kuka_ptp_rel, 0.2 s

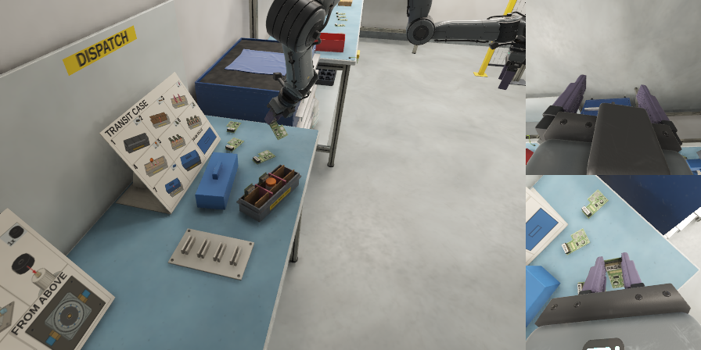R joints -32 66 -77 114 -16 -36 114, -246 -257 118, -53 20 -82, 34 94 1, 30. L joints 7 3 13 93 8 -101 -21, 461 363 176, 0 0 -100, 0 -100 0, 94. Torso joints 697. Base. Camera 251 -1174 708, -39 66 -64, 86 50 -1

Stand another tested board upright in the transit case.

R: PTP_REL {A1 4.66, A2 1.80, A3 2.69, A4 -0.42, A5 -15.51, A6 5.97, A7 6.96}
R: GRIP(24.3)
